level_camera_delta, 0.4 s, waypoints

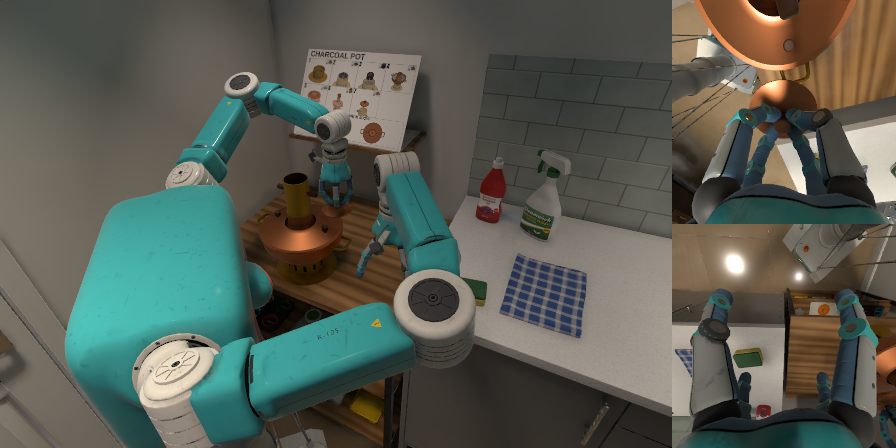R 86 539 604, 0 100 0, -29 0 96, 126, tips 0 -73 123, 72 0 123, 0 72 123, -72 0 123. L -31 564 899, -1 100 0, 2 0 100, 12, tips 0 12 123, 14 0 123, 0 -13 123, -12 0 123. Base. Camera 882, -3 58 81, 100 6 0

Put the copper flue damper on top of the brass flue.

R500500500500500500500t500500500m500500500 L427425562501499501488t500467472i459500457m500544455r541500456 B500500500
